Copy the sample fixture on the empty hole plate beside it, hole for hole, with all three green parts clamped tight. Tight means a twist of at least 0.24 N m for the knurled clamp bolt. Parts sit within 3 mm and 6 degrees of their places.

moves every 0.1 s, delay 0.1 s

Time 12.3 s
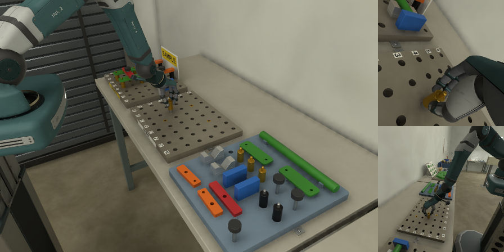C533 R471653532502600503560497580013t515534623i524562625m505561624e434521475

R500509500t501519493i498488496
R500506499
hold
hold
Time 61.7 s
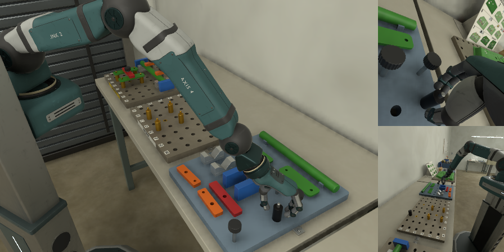C533 R548654385499600500594501466036t515521624i524572626m506572625e466534410

hold
hold
R500499501t501511500i500489500m500489500
Rt501508499i500495499m500496499
Rt500503500i500496500m500497500
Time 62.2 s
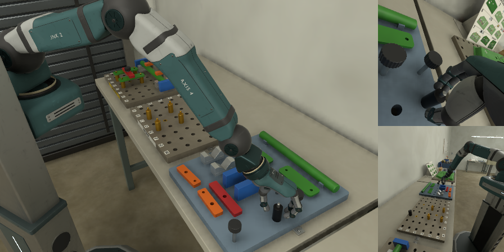C533 R548654385499600500594500466025t515526624i524567626m507567625e466534410

Rt500502500i500499499m500495500
Ri501500500m500496501
Rt500503500i500501500m500496500
Rt499500500i499500500m500498499
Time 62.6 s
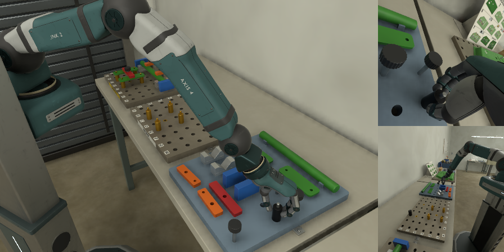C533 R548654385500600500594500466020t515529624i524565625m507563626e466534410

Rt501511497i499494499m499493497
Rt502518494i499491497m499490495
hold
R500498500t502518494i499491497m500490496
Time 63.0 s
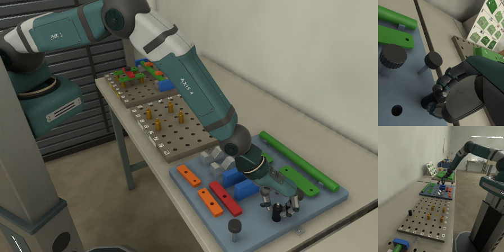C533 R548655385499600500594501466017t515531624i524564625m506562625e466535410

R501496500t501519494
R501494501m500490496
R500492501
R500490500
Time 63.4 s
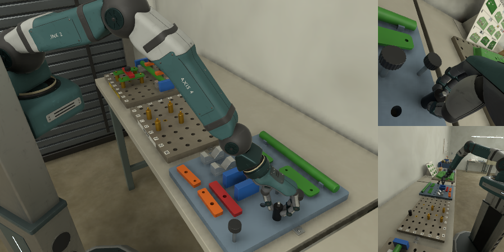C533 R548654385499600500594501466016t516532624i524564625m506562625e466534411

R500489500
R500487500t501521492i498489497m499488495
R500483500t502523491i498488497m499487495
R499476499
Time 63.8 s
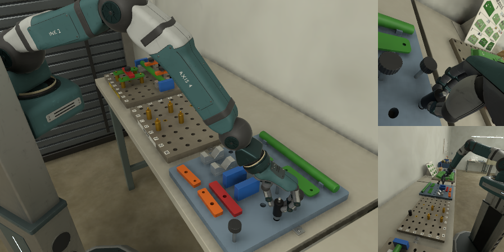C533 R548649385499600500594501466016t516532624i524564625m506562625e465531411

R497469498t501522492i498489496m500488495
R495466496500501500500t501520493m500489495
R492470492500502500500t500518494i498490497m500490496
R488478488500503500500t500517494i499491497m500491496
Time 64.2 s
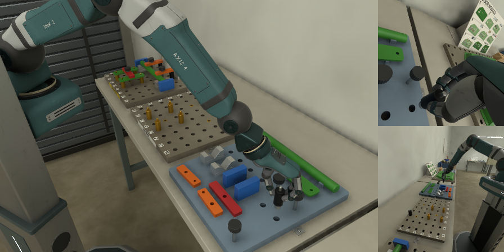C533 R547638384500600500594500466015t516532624i524564625m506561625e461522412

R483486485500504500500t500516494i499492497
R486492487t500516495i499492498
R492496493m500492496
R498499498t500517494m500491496
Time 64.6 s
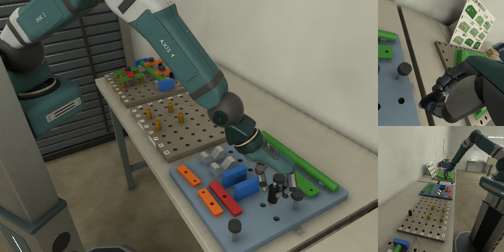C533 R541631378500600500592500461016t516532624i524564625m506561625e457515410

Ri498492497
hold
B500500502
B500500510
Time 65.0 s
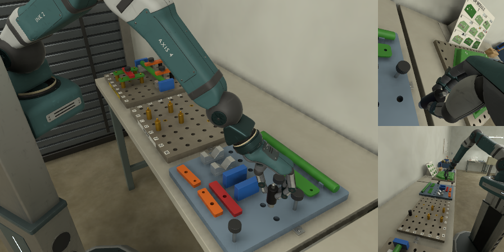C533 R541631378500600500592500461016t516532624i523564625m507561625e457515410

Rt500519494i499491498m499490496 B500500521
R500499501t500519493i499490497 B500500533
R500499501 B501500543
R500499501i498491497 B501500552
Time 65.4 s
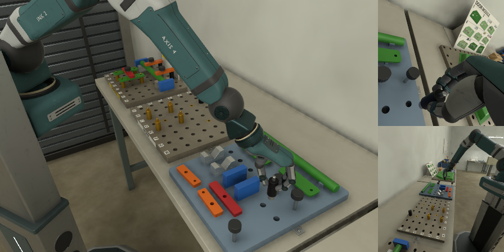C533 R544631387500600500594500466016t516532624i524564625m506562625e458515414

Rt501517494 B501500560
R500500501 B500500568
B501500574
R499499501 B501500578
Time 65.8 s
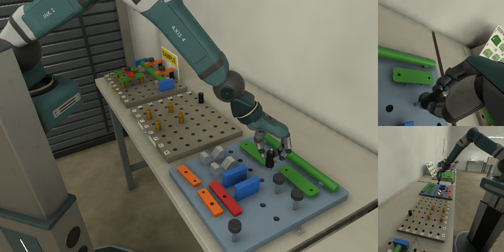C533 R548631415500600500599500483016t516532624i523564625m506561625e459515427

B501500581
B501500583
B501500582
B501500580
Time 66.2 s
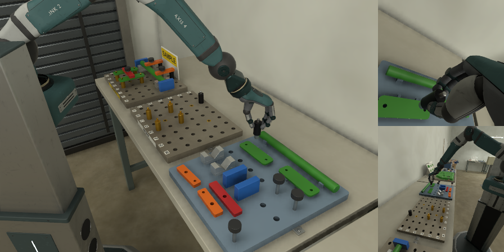C533 R546631455500600500600500506016t516532624i523564625m506561625e456515446

B501500577
B501500572
R500499500 B501500565
B501500558
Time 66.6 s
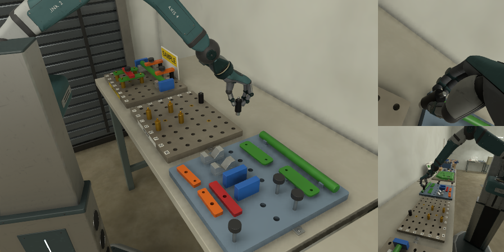C533 R535631491500600500596500529016t516532624i523564625m506561625e450515462

B501500549
R500499500 B500500540
B500500529
R500499499t499517494i499491497m500491496 B500500518
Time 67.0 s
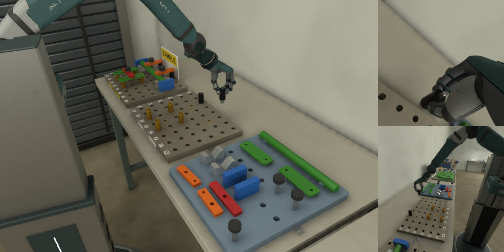C533 R523631515500600500590500543016t516532624i523564625m506561625e443515473

R501499499
hold
hold
R499500500
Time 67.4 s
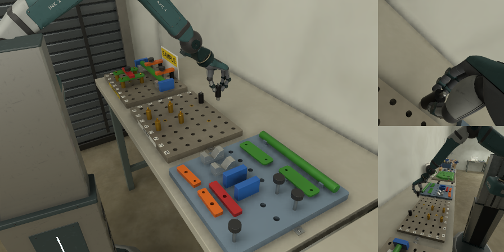C533 R521631517500600500589500545016t515532624i524563625m506561625e442515473

hold
hold
R500501500
R500511499
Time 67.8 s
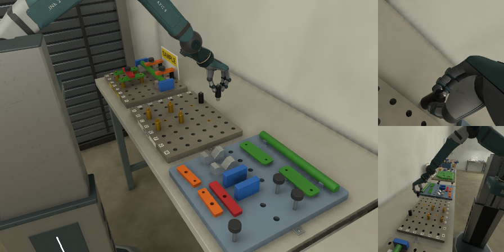C533 R521631517500600500589500545016t515532624i524563625m506561625e442515473

R501522498500500499500
R501530497
R501531497500500499500
R501526498
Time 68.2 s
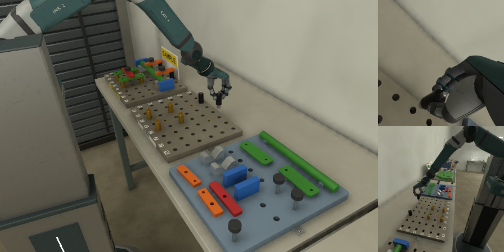C533 R522643516501600500589499545016t515532624i524563625m506562625e446523475

R501518499
R500509499
hold
hold
